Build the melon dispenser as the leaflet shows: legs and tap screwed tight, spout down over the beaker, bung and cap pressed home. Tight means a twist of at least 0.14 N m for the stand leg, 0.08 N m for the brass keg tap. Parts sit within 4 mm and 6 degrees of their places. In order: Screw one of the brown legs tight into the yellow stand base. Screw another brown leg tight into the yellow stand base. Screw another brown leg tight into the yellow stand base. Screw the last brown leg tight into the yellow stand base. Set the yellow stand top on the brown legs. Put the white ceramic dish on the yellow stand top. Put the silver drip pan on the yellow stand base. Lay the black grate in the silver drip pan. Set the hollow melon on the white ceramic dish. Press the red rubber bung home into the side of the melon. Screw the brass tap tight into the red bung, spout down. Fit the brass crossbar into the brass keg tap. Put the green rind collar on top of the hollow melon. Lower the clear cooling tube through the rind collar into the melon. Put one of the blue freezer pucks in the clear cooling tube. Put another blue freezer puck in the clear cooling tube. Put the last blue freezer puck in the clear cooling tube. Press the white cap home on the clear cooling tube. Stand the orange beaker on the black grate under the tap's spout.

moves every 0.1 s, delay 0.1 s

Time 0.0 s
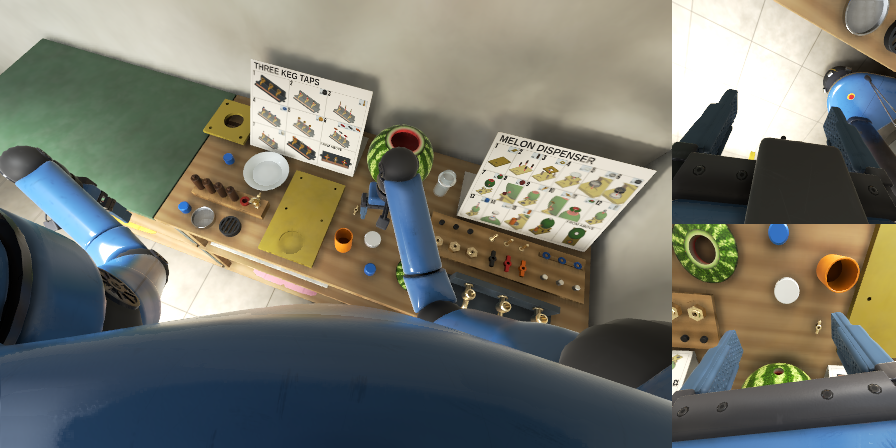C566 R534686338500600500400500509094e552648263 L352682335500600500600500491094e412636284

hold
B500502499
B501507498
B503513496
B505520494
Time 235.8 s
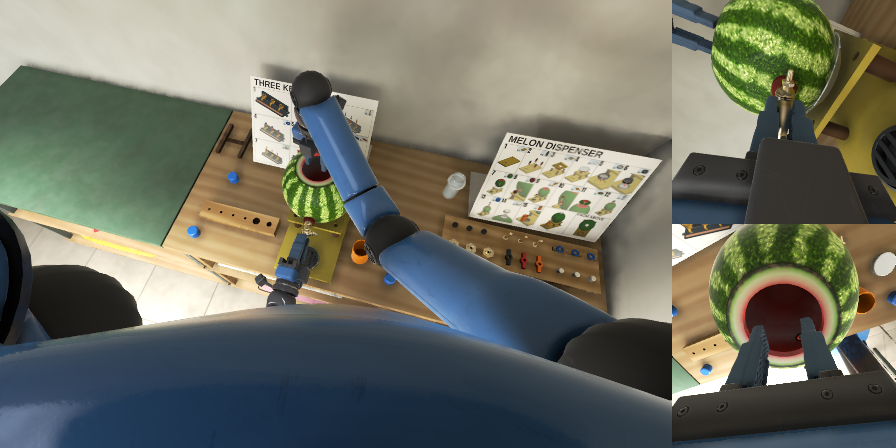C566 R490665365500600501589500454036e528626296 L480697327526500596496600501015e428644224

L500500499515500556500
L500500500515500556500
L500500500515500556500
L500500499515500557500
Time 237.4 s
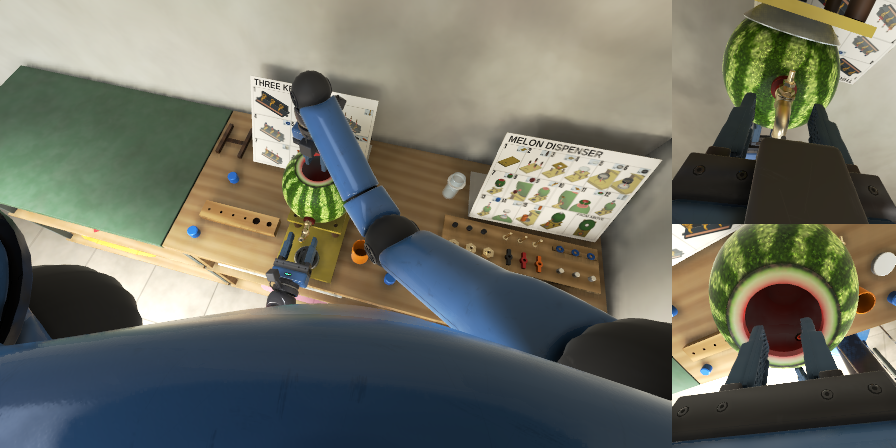C566 R490665365500600501589500454036e527626297 L480697327526500596407526525058e428644224

L500500500485500444500
L500500500485500444500
L500500500485500444500
L500499500484500444500
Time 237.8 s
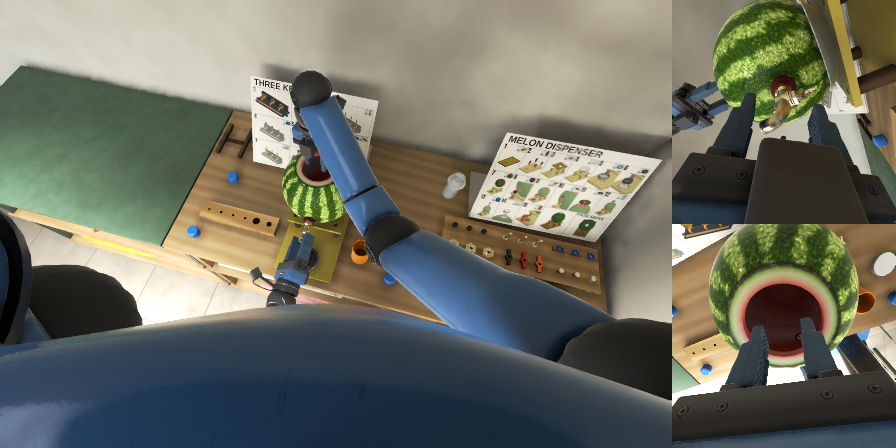C566 R490665365500600501589500454036e527626297 L480697327526500596462592511058e428644224

L500499500484500444500
L500500499485500444500
L500500499485500444500
L500500500484500444500
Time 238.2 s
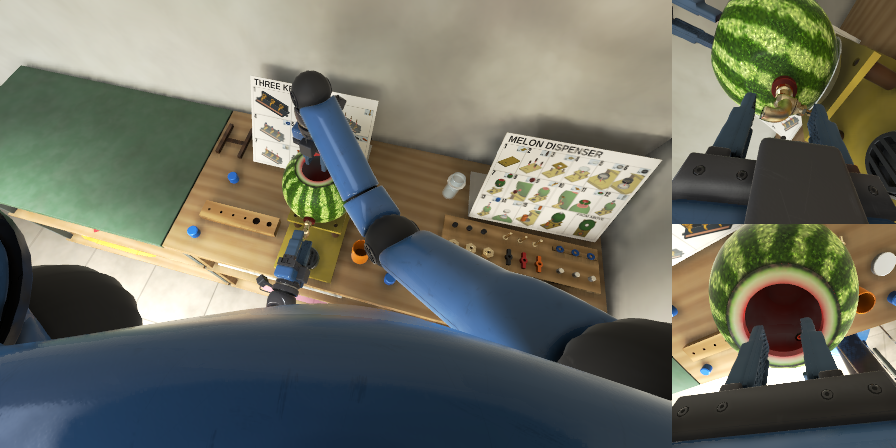C566 R490665365500600501589500454036e527626297 L480697327526500596545589488058e428644224

L500500500485500444500
L500500500485500444500
L500500500486500448460
L500499500491500468460
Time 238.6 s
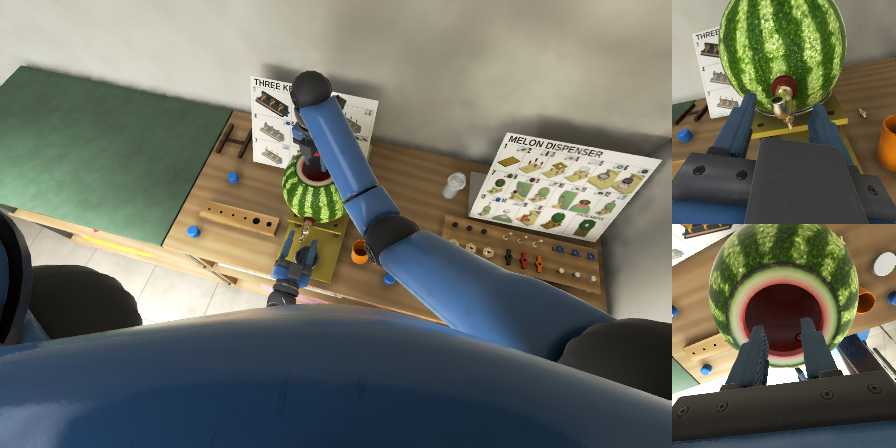C566 R490665365500600501589500454036e527626297 L480697327526500597592529475058e428644224

L501499500497501489460
L500500500
hold
L500500500500500500466
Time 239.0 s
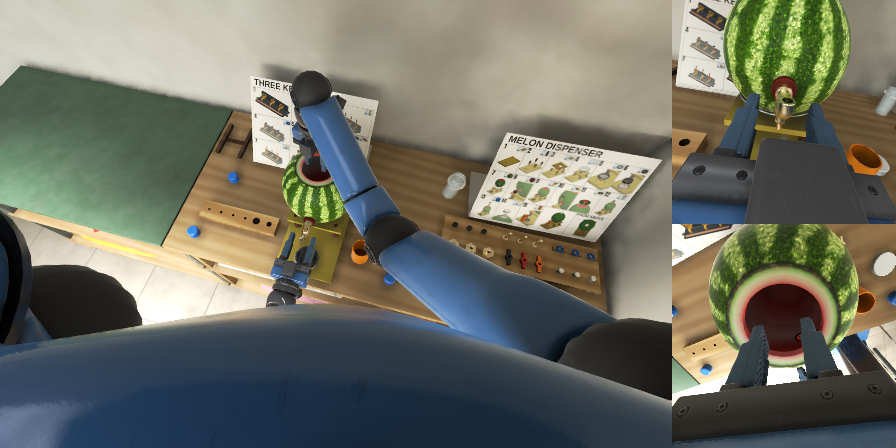C566 R490665365500600501589500454036e527626297 L480697327527500596596500473043e428644224

hold
hold
L500500500501500504500
L500500500507500524494
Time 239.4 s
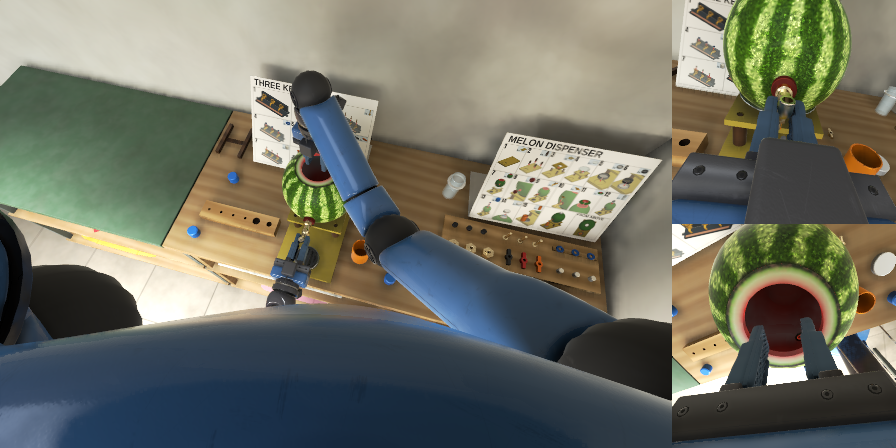C566 R490665365500600501589500454036e527626297 L480697328527500596596500473015e428644224

L500500500513500546504
L500499500515499554500
L500500500515499556500
L500500500515500556500
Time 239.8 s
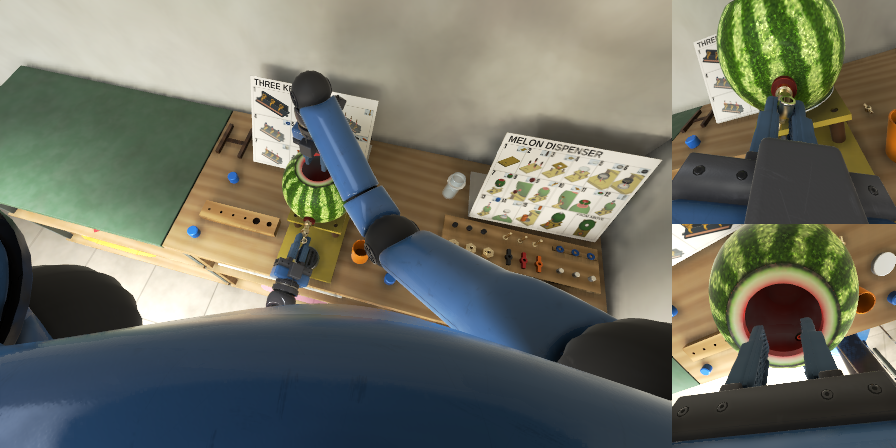C566 R490665365500600501589500454036e527626297 L480697328527500596580556478015e428644224

L500500500515500556500
L500500500515500556500
L500500500515500556500
L500500500515500556500
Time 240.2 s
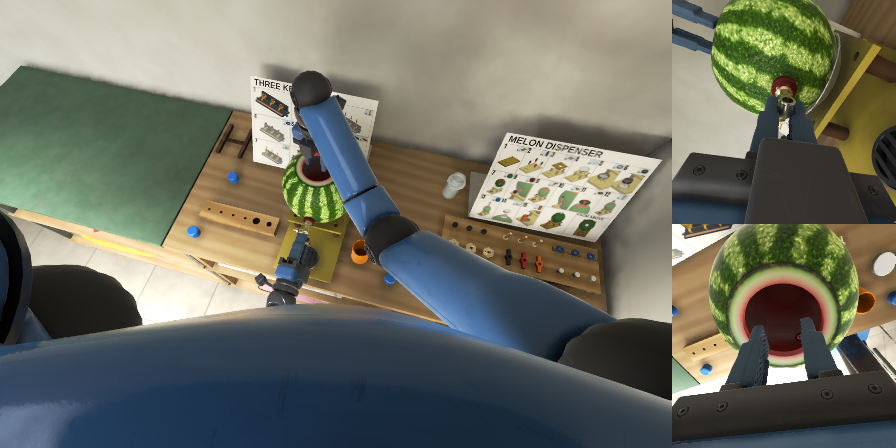C566 R490665365500600501589500454036e527626297 L480697328527500596507600498015e428644224

L500500500516500557500
L500500500516500557500
L500500500515500556500
L500500500515500556500
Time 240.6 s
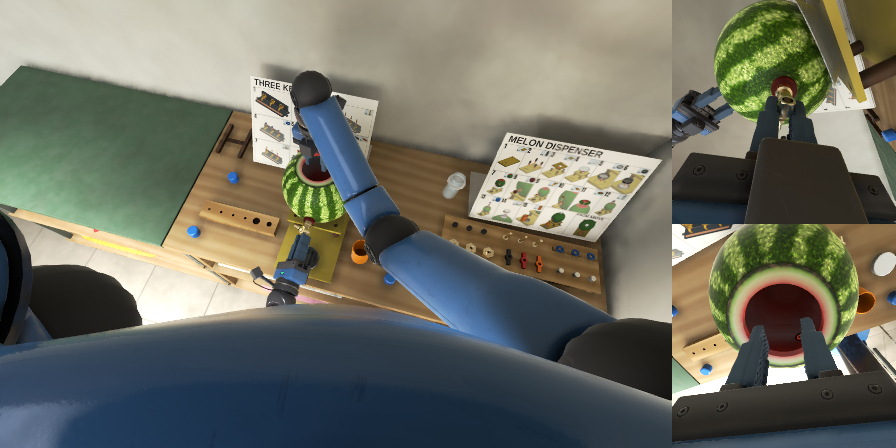C566 R490665365500600501589501454036e527626297 L480697328527500596422559522015e428644224

L500500500514500552500
L500500500509500532500
L500500500503500511500
hold
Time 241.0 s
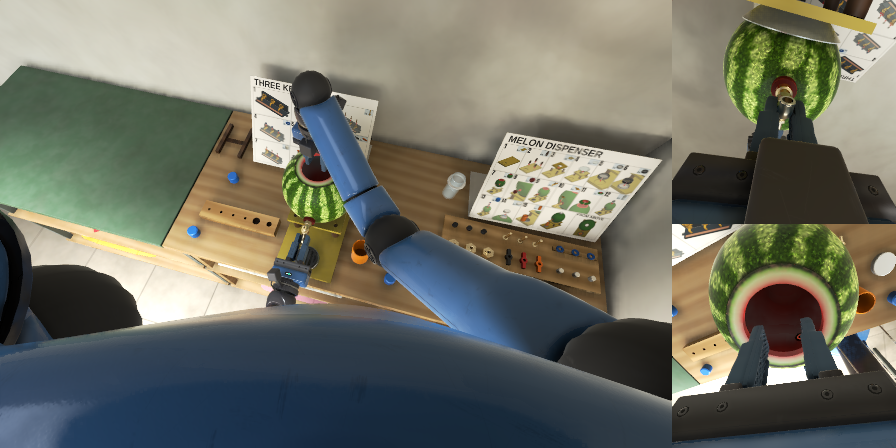C566 R490665365500600501589500454036e527626297 L480697328527500596404500527015e428644224

hold
L500500500500500500540
L500500500500500500540
L500500500500500500540
L500500500500500500540
L500500500500499500540
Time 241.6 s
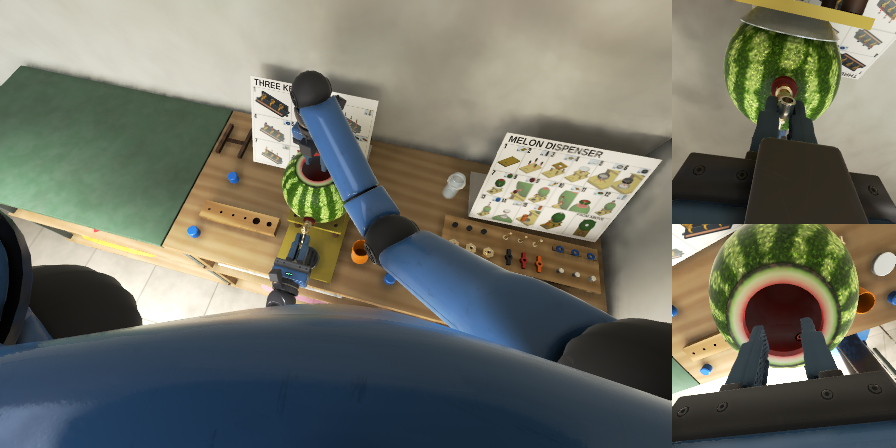C566 R490665365500600501589500454036e527626297 L480697328527500596404500527022e428644224

L500500500500500500529
hold
L500500499500500500500
L500499499499500496500
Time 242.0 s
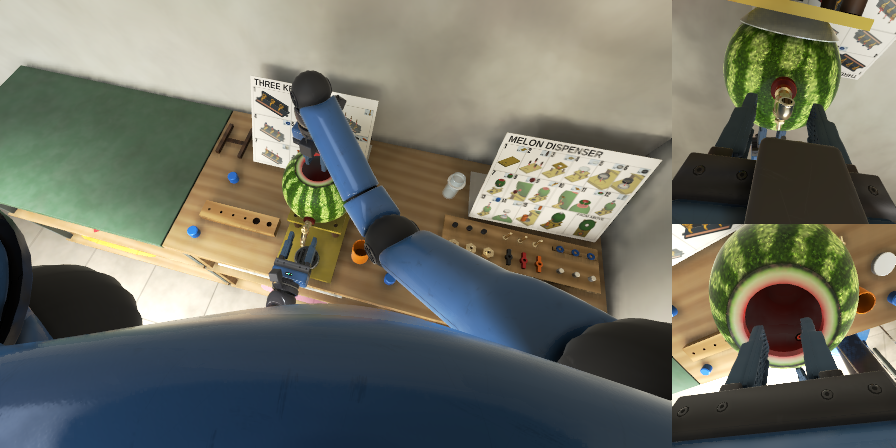C566 R490665365500600501589500454036e527626297 L480697328527500596404500527058e428644224

L500499500494500479500
L500500500489500460500
L500500500487500452500
L500500500487500452500
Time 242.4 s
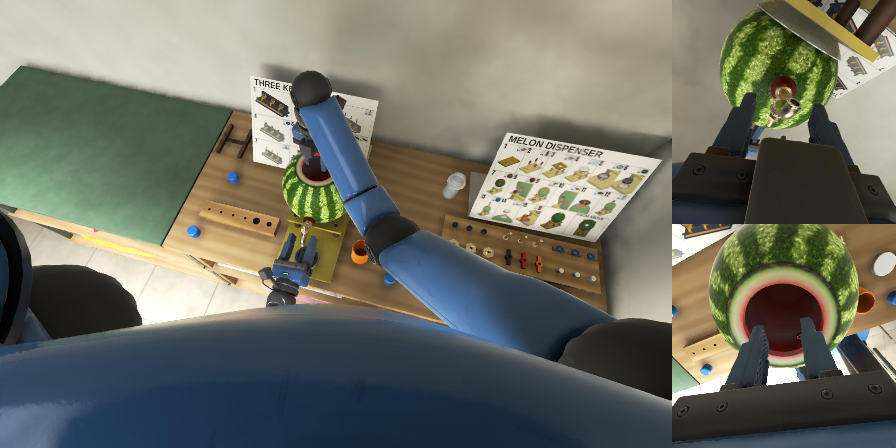C566 R490665365500600501589500454036e527626297 L480697328527500596412542524058e428644224

L500499500487500451500
L500499500486500451500
L500500500486500451500
L500500500487500451500
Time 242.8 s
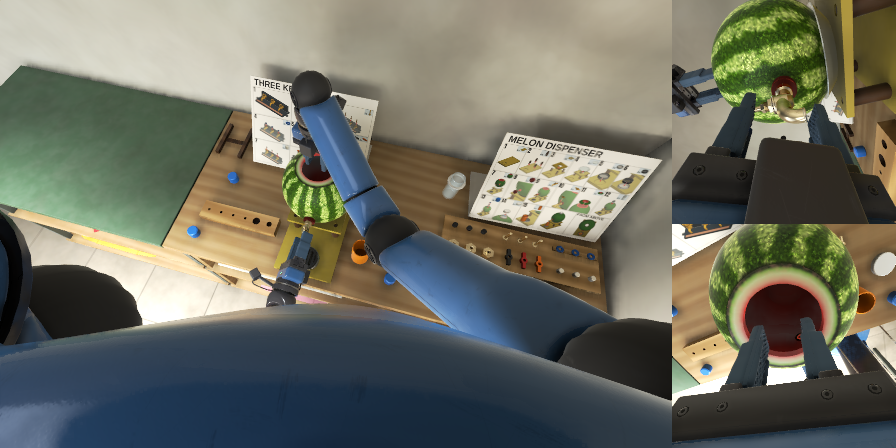C566 R490665365500600501589500454036e527626297 L480697328526500596466594509058e428644224

L500500500487500451500
L500500500486500451500
L500500500486500451500
L500500500487500451500
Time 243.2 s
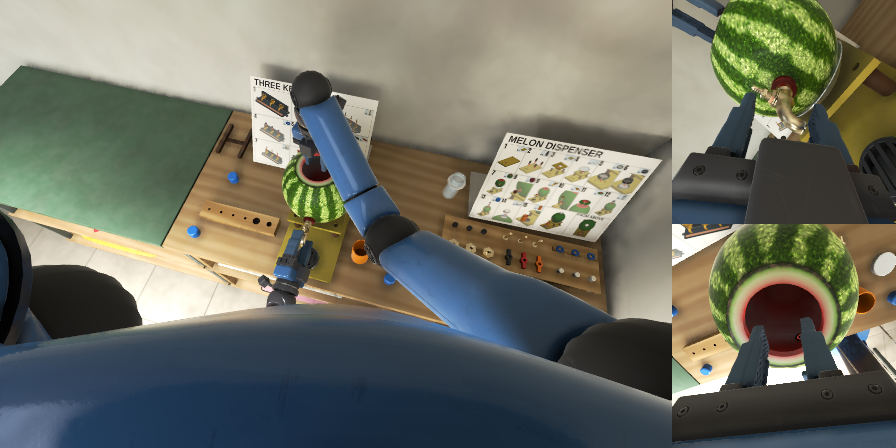C566 R490665365500600501589500454036e527626297 L480697328526500596549586487058e428644224

L500500499487500451500
L500499499486500451500
L500499500487500452500
L500500500488500455460
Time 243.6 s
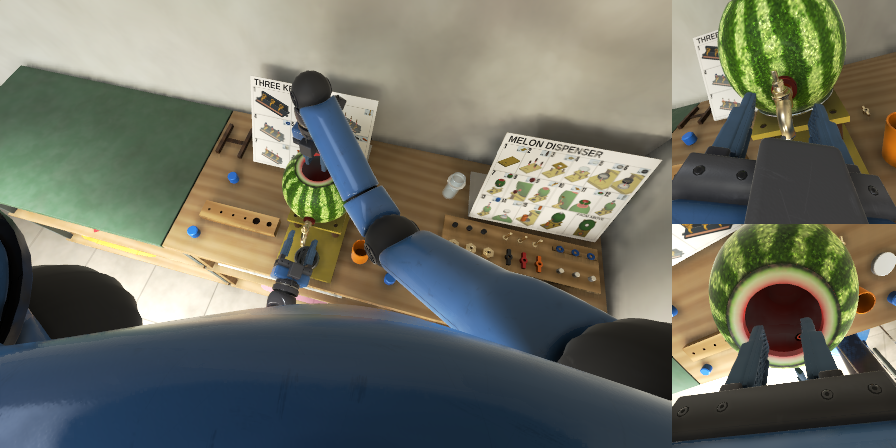C566 R490665365500600501589500454036e527626297 L480697328526500597593526475058e428644224

L500500500492501472460
L500500500497500490460
L500500500500500499500
L501500500500500501460
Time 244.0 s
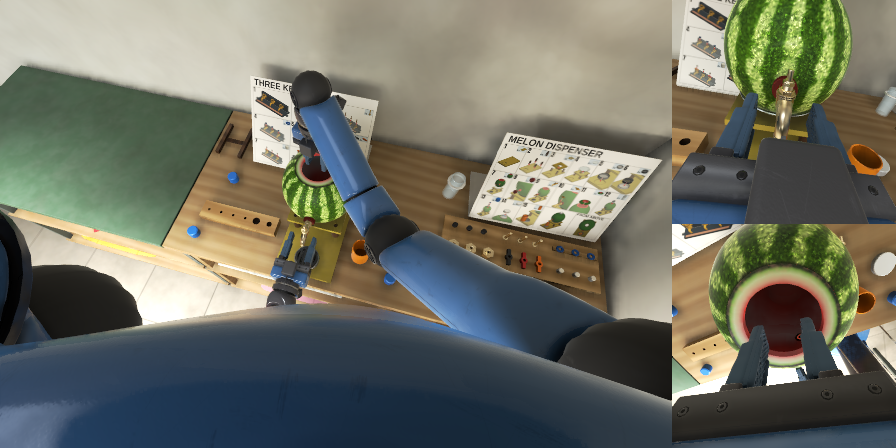C566 R490665365500600501589500454036e527626297 L480697328526500596596499474047e428644224

L500499500500500500470
L500499500
hold
L500500500501500504500
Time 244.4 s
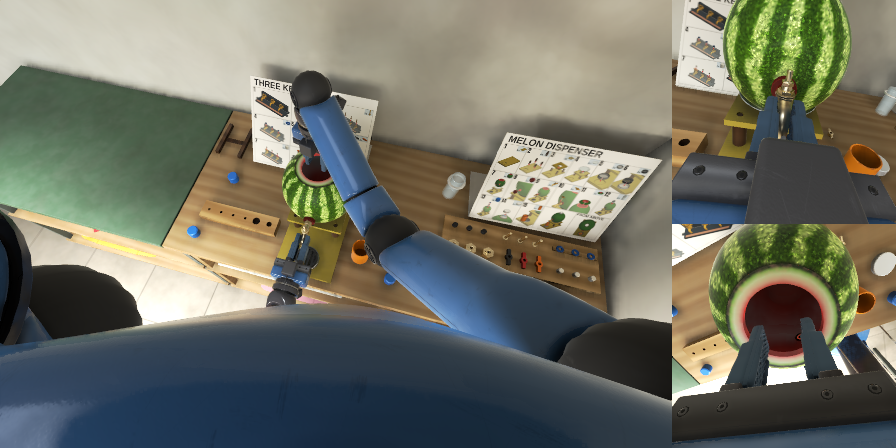C566 R490665365500600501589501454036e527626297 L480697328527500596596500473015e428644224

L500500500507500524494
L500500500513500546504
L500500500515500555500
L500500500515500556500
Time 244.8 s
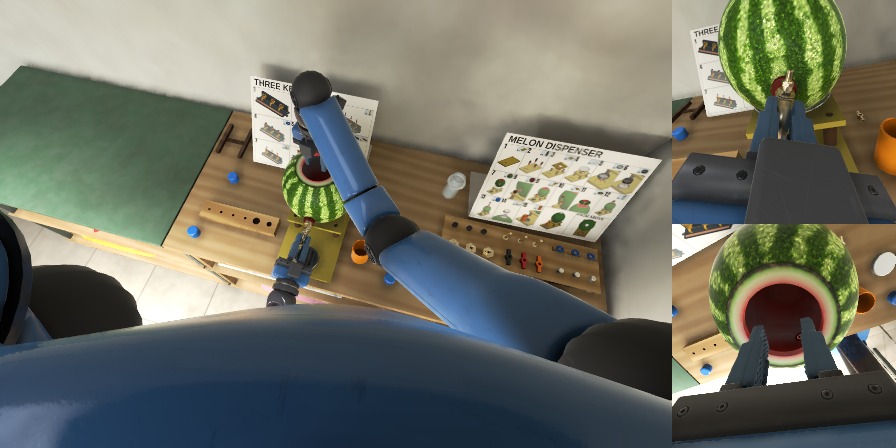C566 R490665365500600501589500454036e527626297 L480697328527500596579557478015e428644224

L500500500515500555500
L500500500515500556500
L500500500515500556500
L500500500516500556500
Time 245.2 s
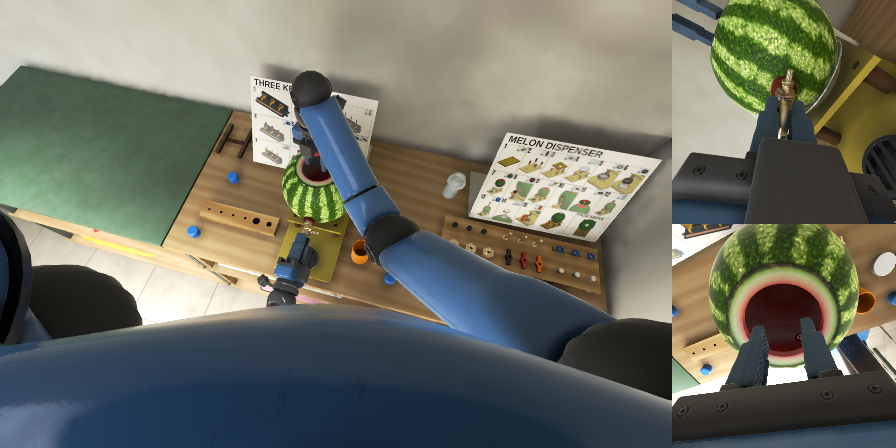C566 R490665365500600501589500454036e527626297 L480697328527500596507600498015e428644224

L500500500516500556500
L500500500515500556500
L500500500515500556500
L500500500516500557500
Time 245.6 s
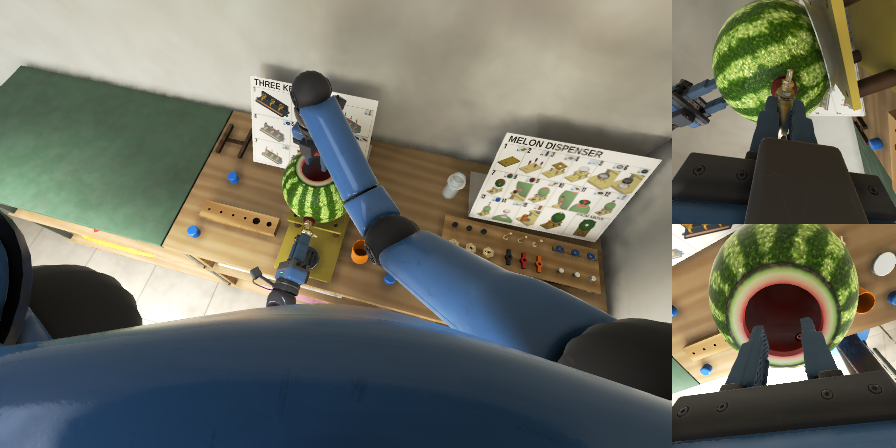C566 R490665365500600501589501454036e527626297 L480697328527500596429568520015e428644224

L500500500515500556500
L500500500514500552500
L500500500509500532500
L500500499503500511500
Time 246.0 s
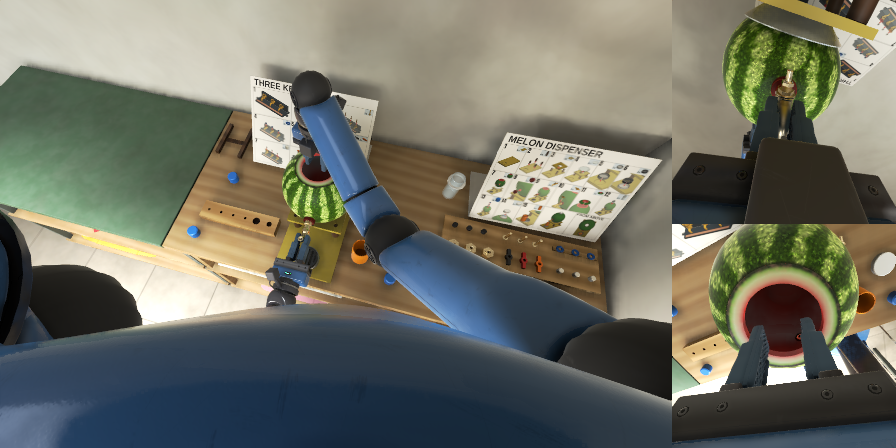C566 R490665365500600501589500454036e527626297 L480697328527500596404502527015e428644224

hold
hold
L500500500500500500540
L500500500500500500540
L500500499500500499540
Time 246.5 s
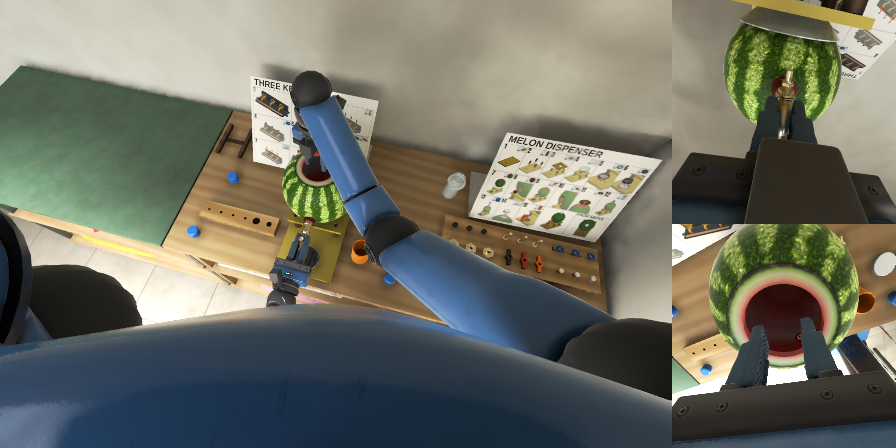C566 R490665365500600501589500454036e527626297 L480697328527500596404499527015e428644224

L500500500500500499540
L500500500500500500533
hold
hold
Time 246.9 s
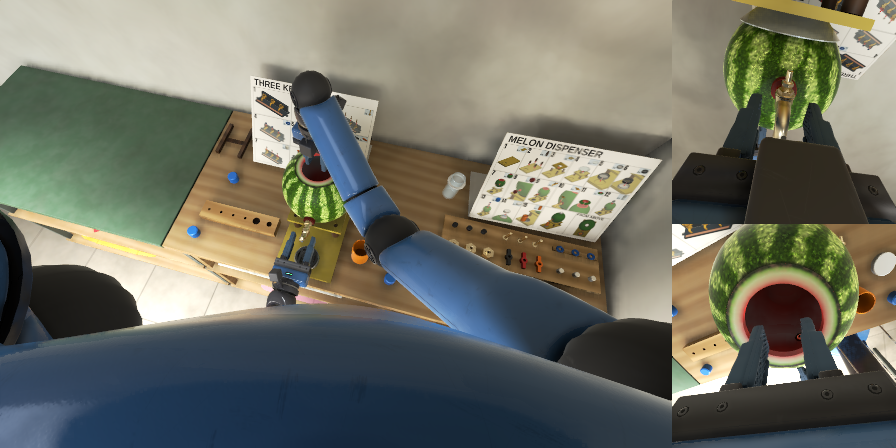C566 R490665365500600501589500454036e527626297 L480697328527500596404500527054e428644224

L500499500
L500499500499500497500
L500500500494500479500
L500500500489500460500
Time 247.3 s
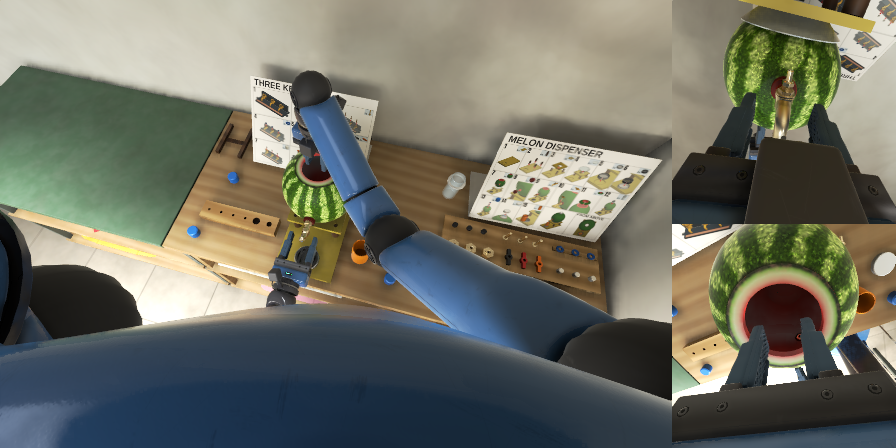C566 R490665365500600501589500454036e527626297 L480697328527500596405515526058e428644224

L500499500487500452500
L500499500486500451500
L500500500486500452500
L500500500487500451500
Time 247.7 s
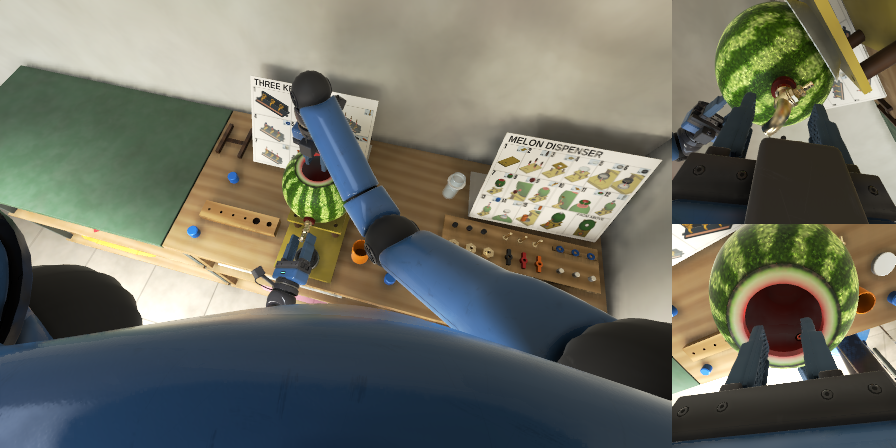C566 R490665365500600501589500454036e527626297 L480697328527500596441579516058e428644224

L500500500487500451500
L500500500486500451500
L500500500486500451500
L500499499487500451500
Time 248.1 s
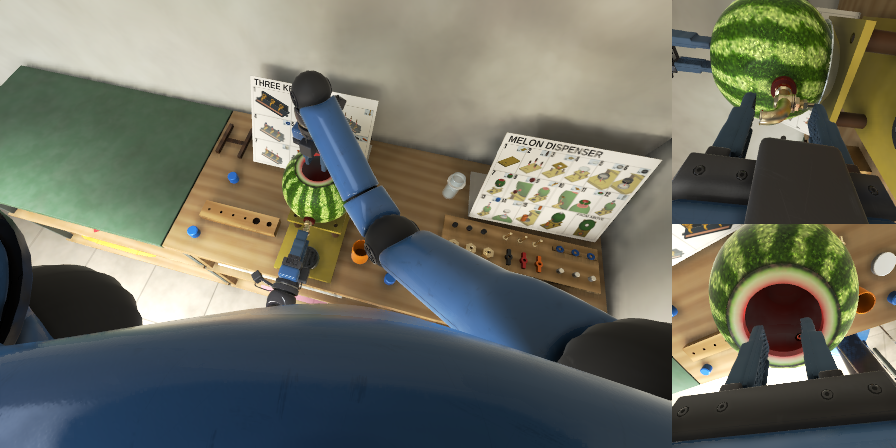C566 R490665365500600501589500454036e527626297 L480697328527500596503600499058e429644224

L500499500487500451500
L500500500486500451500
L500500500486500451500
L500500499487500452500
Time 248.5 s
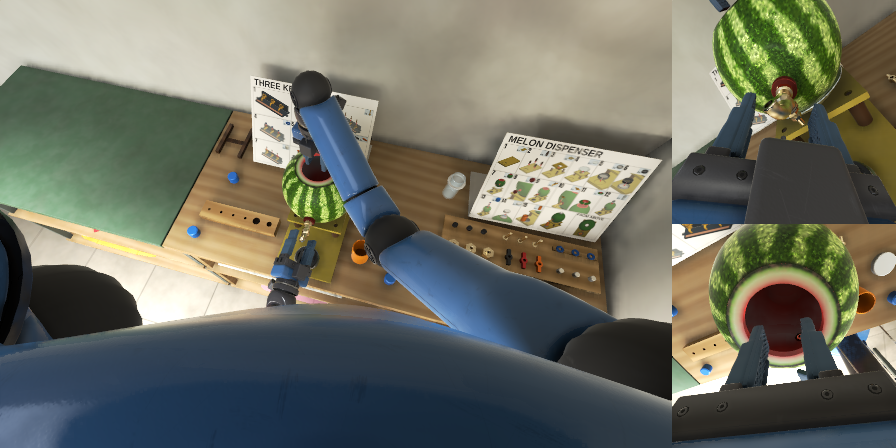C566 R490665365500600501589500454036e527626297 L480697328526500596577560479058e428644224

L500500500487500452500
L500500500487500454460
L500499500492500472460
L500500500498501491460
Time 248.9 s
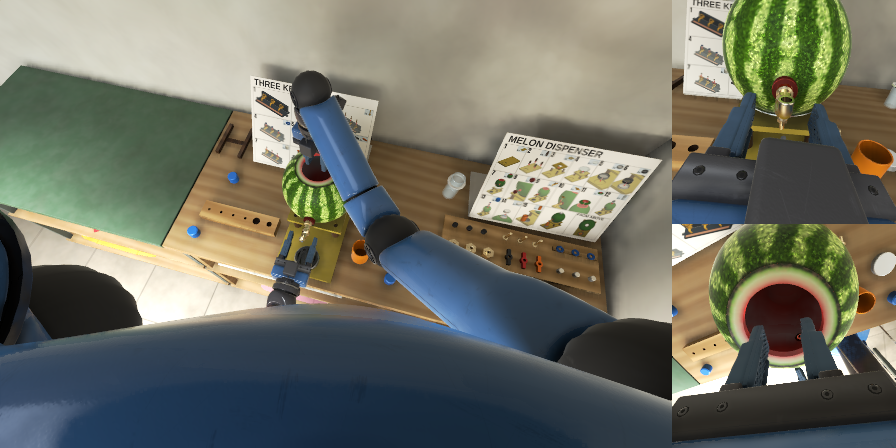C566 R490665365500600501589500454036e527626297 L480697328526500597596501474058e428644224

L500500500
L500500500500500500463
hold
hold
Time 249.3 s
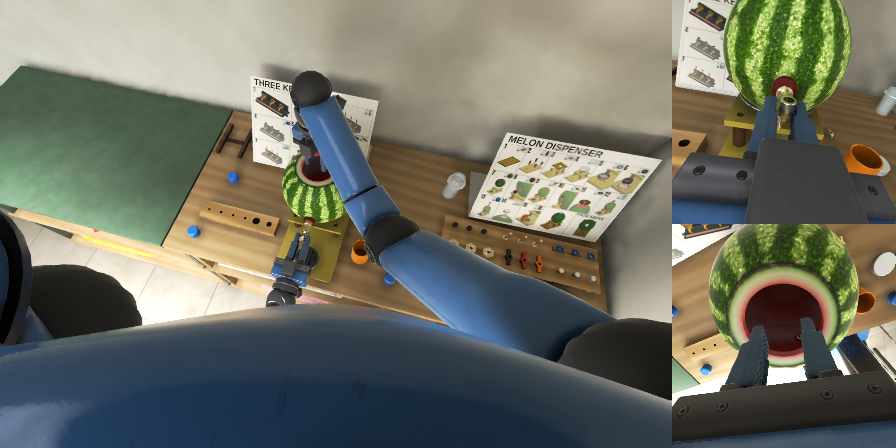C566 R490665365500600501589500454036e527626297 L480697328527500596596500473015e429644224

hold
L500499500501500504500
L500499500506500522494
L500499500511500541504
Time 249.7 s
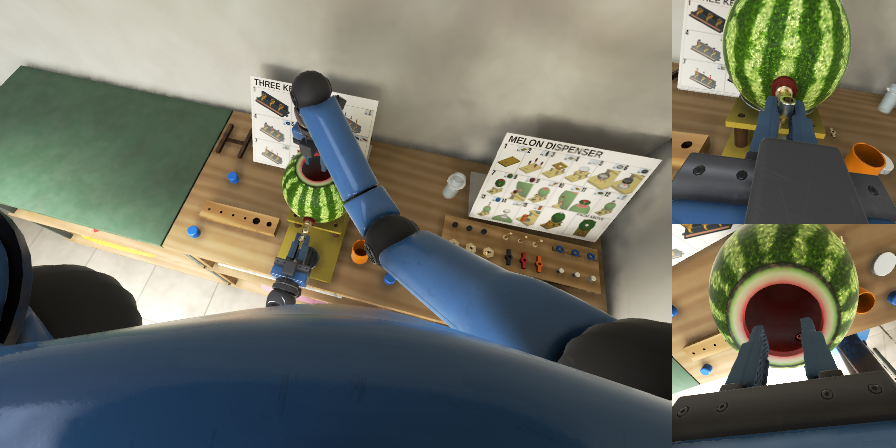C566 R490665365500600501589500454036e527626297 L480697328527500596595515473015e429644224

L500499500514500549500
L500500500514500550500
L500499500514500551500
L500500500514500551500
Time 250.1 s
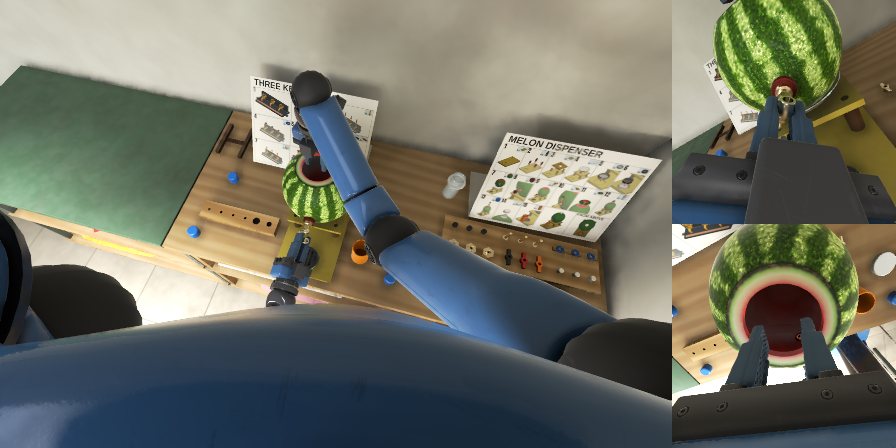C566 R490665365500600501589500454036e527626297 L480697328527500596556581484015e429644224

L500500499514500551500
L500500499514500551500
L500500500514500551500
L500500500514500551500
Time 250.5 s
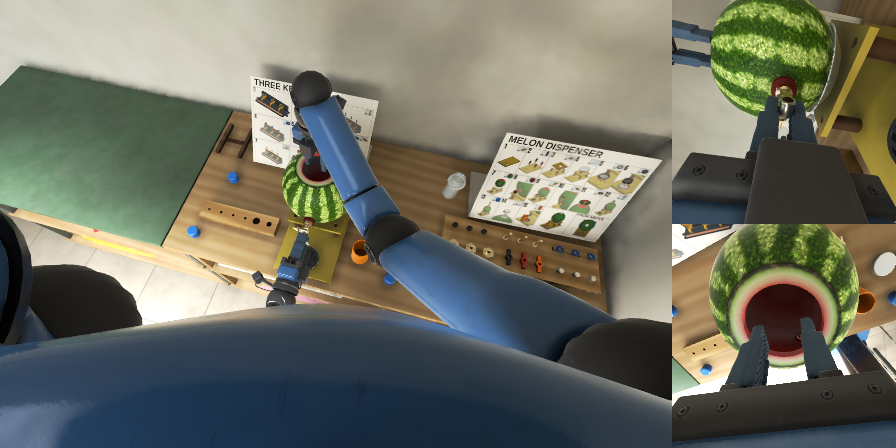C566 R490665365500600501589500454036e528626297 L480697328527500596481598505015e429644223

L500500499514500551500
L500500500514500551500
L500500500514500551500
L500500499514500551500
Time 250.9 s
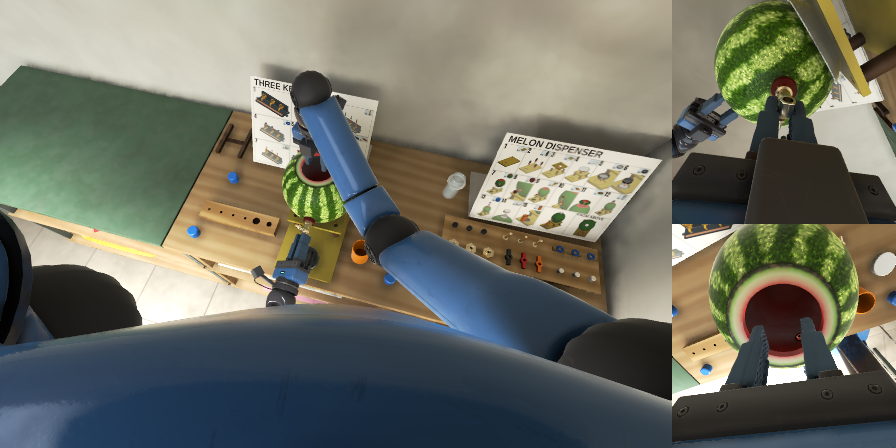C566 R490665365500600501589500454036e527626297 L480697328527500596418553523015e429644224

L500500500514500551500
L500500500513500548500
L500500500508500530500
L500500499503500510500
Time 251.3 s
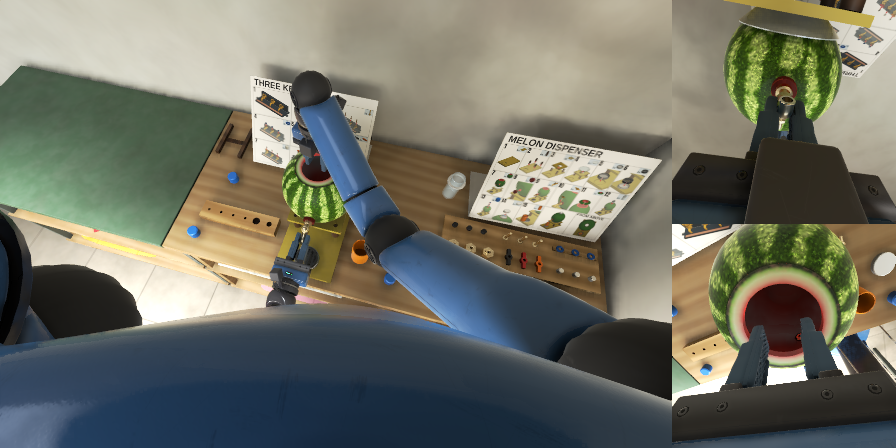C566 R490665365500600501589501454036e527626297 L480697328527500596404492527015e429644224

L500500499501500502500
hold
hold
L501500499500501501525
hold
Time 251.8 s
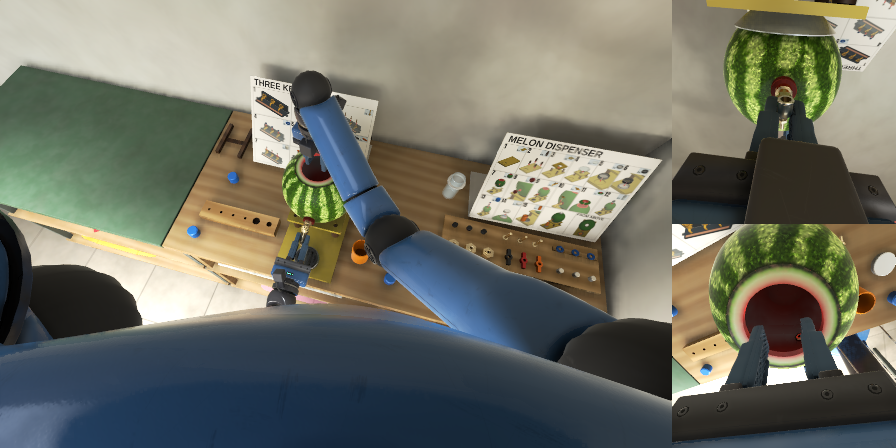C566 R490665365500600501589500454036e527626297 L480697328526500596404488526015e428644224

hold
hold
L500500500
hold
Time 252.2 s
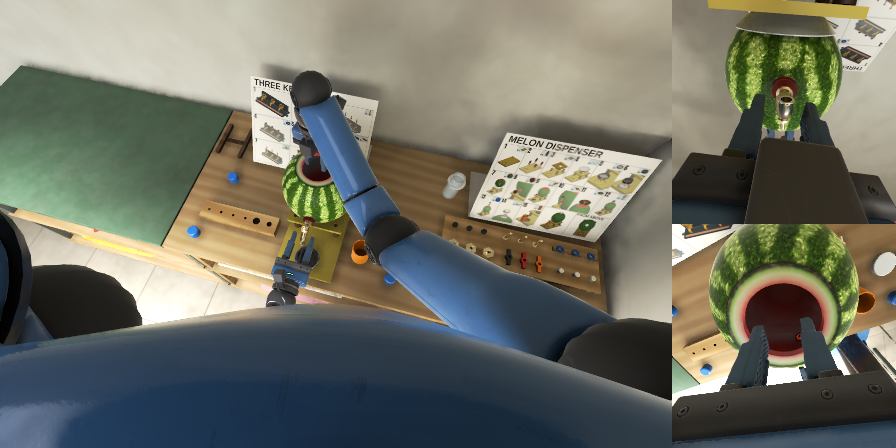C566 R490665365500600501589500454036e528626297 L480697328527500596404488527040e429644224

hold
hold
R506496505504500501500 L498499493
R514491512508499502500 L496499485
R524487516512499503500 L495500479
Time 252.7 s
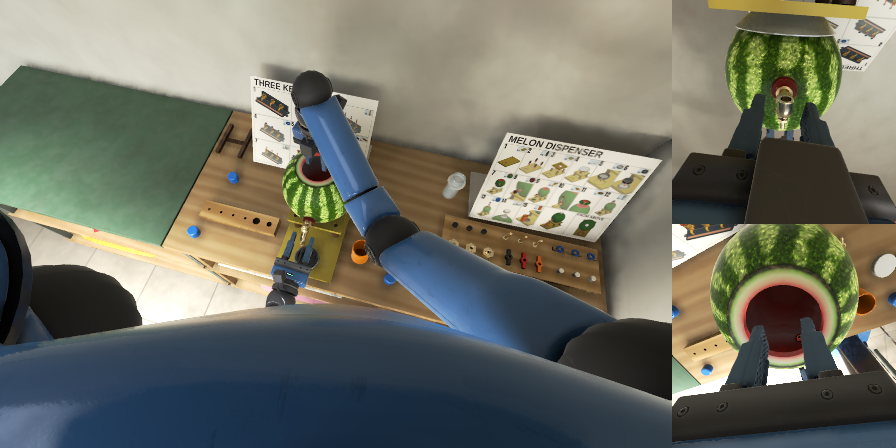C566 R492664367499600505589503454036e530628296 L479697326527501596404488527040e426643223

R531485517515499503500 L495500478
R535488512514499500500 L492500481501498500500
R537495505511499497500 L487501485500497501500
R539506497506500494500 L480504492498494501500
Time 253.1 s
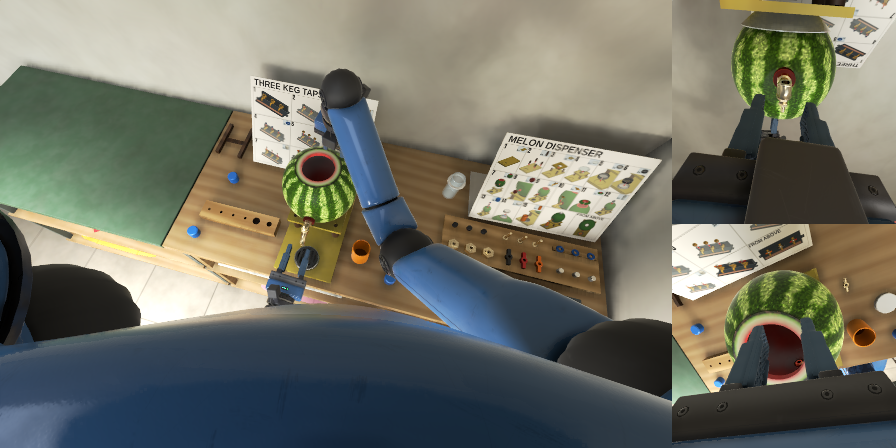C566 R506658373497597525589514458036e537635290 L476697317526500597404487525040e414640228

R541515490502502491500 L473506497497491499500
R541524484501503490500 L469509501497487499500
R540531481501503491500 L467512505497485501500
R537536481502504493500 L471515508496485502500
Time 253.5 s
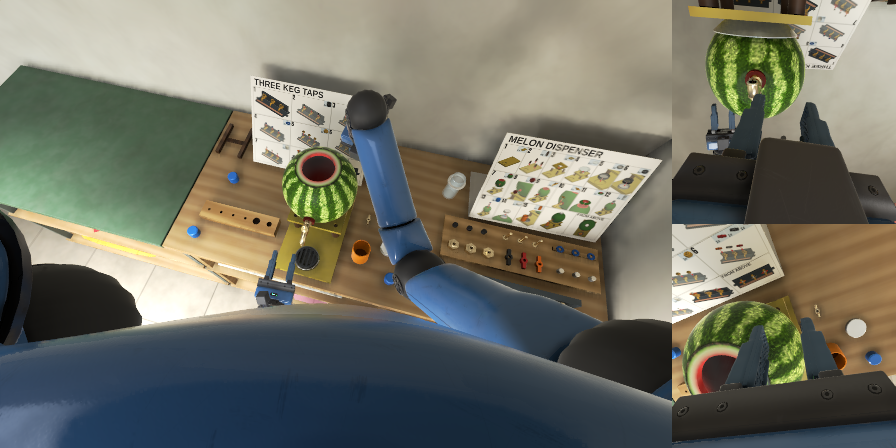C566 R524667368510595529589504456036e545642279 L464701316510505599401488511040e415640225

R533539481505504496500 L476517508495486502500
R529541482509503498500 L483515506495490501500
R524542484511502500500 L489511504496493500500
R516544486511499500500 L495506502
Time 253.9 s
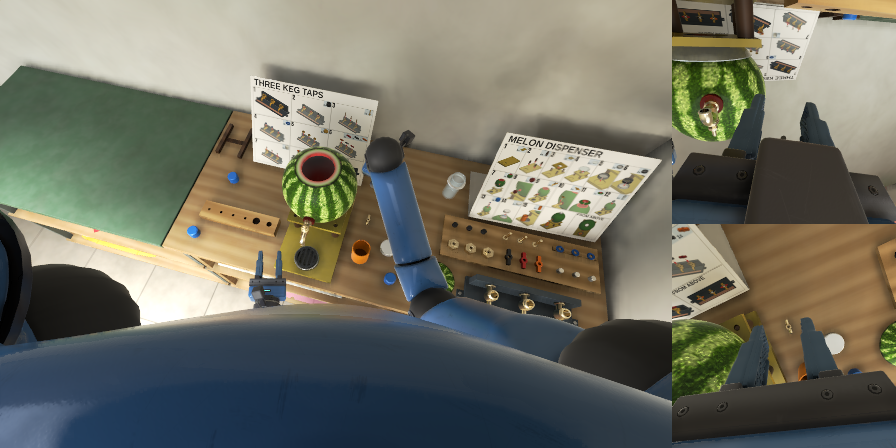C566 R538685360516591537587505451036e552649260 L454708319492511599401486494040e421641224

R509545490510495498500
R501547497507491495500 L499500500
R494550502504488494500
R489550506502489494500
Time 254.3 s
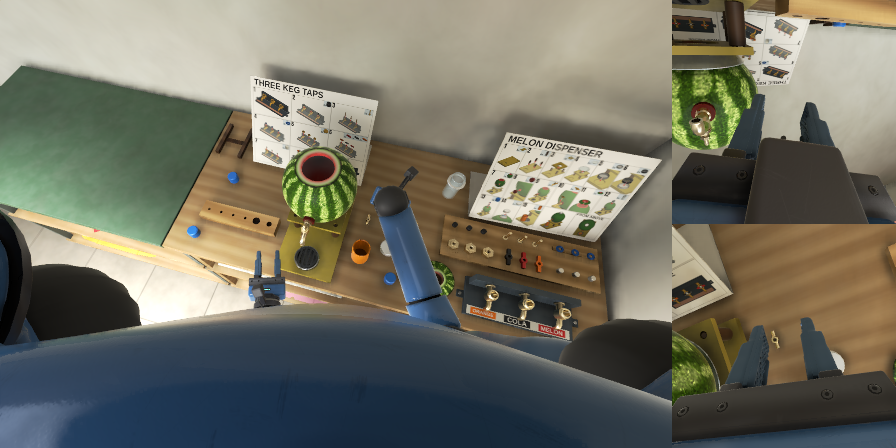C566 R542702357516586549591507459036e554650251 L453709320490512599401486492040e421642224

R487547507500492494500
R488536506500495496500
R490524503500497499500
R494512501
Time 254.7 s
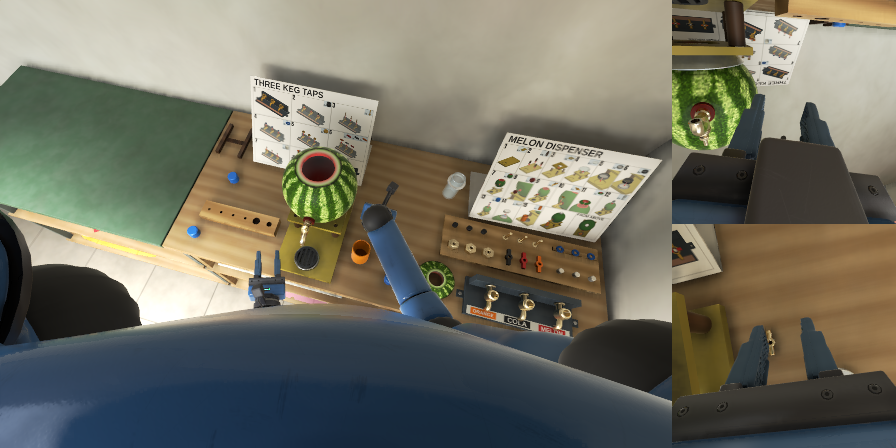C566 R537724359516584552596499471036e552650257 L453709319490513599401486492040e421642223

hold
hold
hold
R496509503
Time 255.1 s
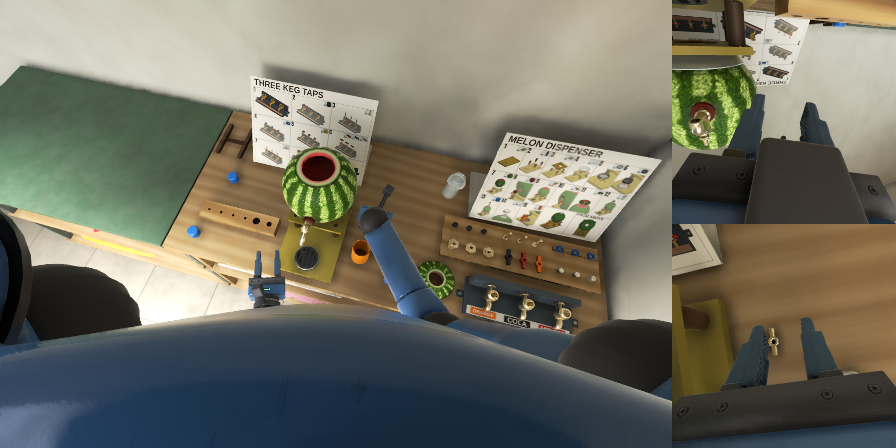C566 R536726359516584552596500471036e552649258 L453709319490512599401486492040e421642224

R492519504
R491523504
R491523504
R493518502
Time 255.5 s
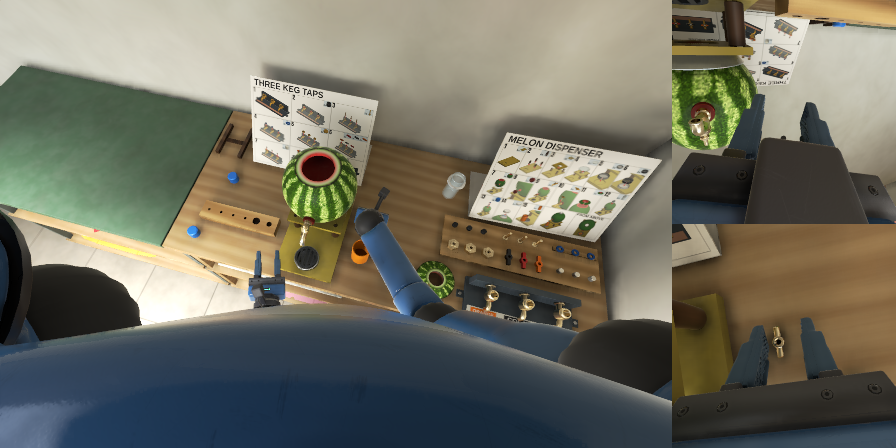C566 R533733361516584552596500471036e549648263 L453709319490512599401486492040e421642224

R495512500
R497506500500499500500
R499501500
hold
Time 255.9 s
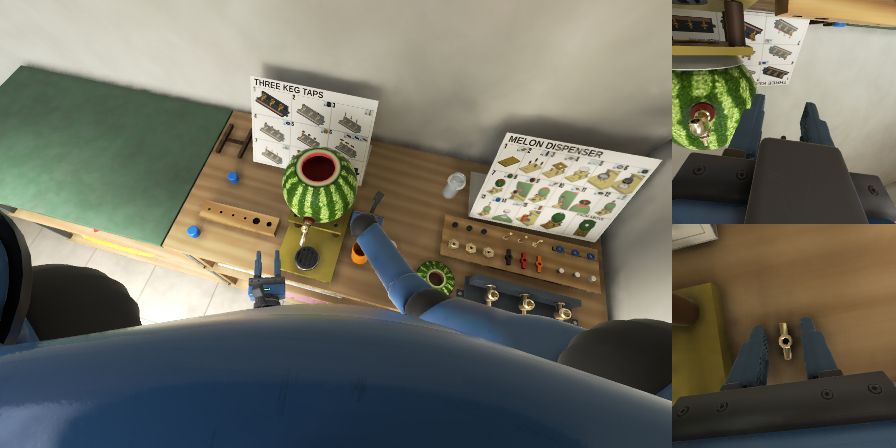C566 R531739361516584552596499472036e547647268 L453709319490512599401486492040e421642224

R500500500500500500474
R500500500
hold
hold
hold
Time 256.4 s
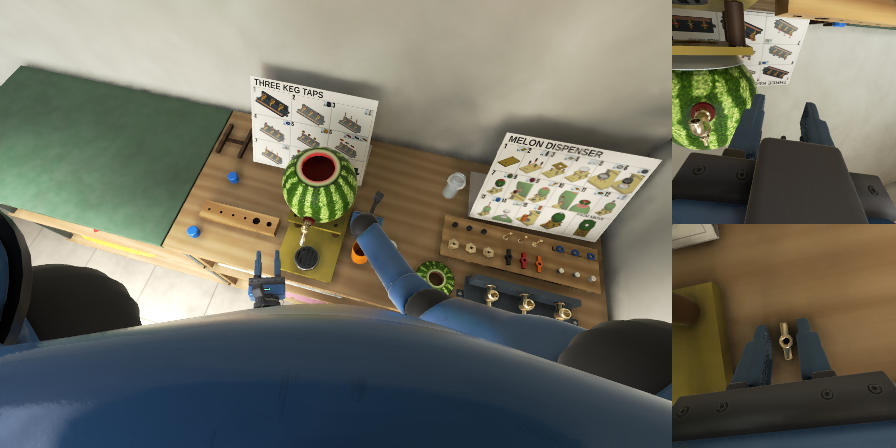C566 R531739361516584552596499472022e547647268 L453709319490512599401486492040e421642224

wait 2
R500499500500500500496
hold
R500500500
hold
R500498500
R502493500
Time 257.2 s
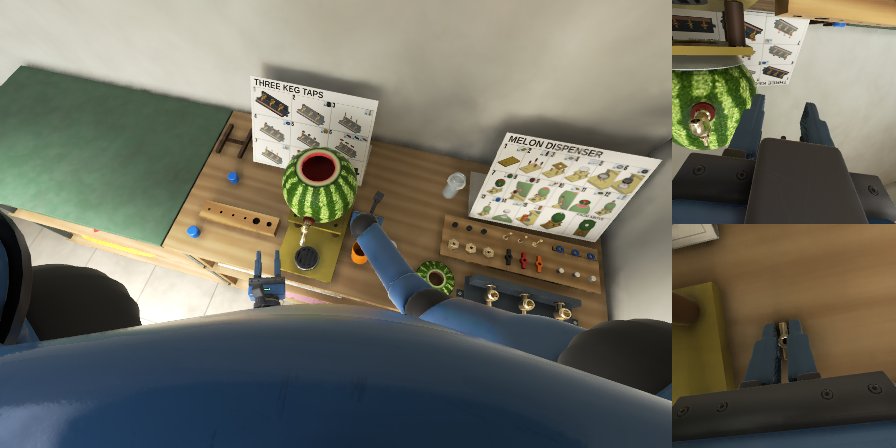C566 R531738361516584552596499472013e547647268 L453709319490512599401486492040e421642224

R505487499500501501500
R509482498500503502500
R512480496501506504500
R513482494502516509500
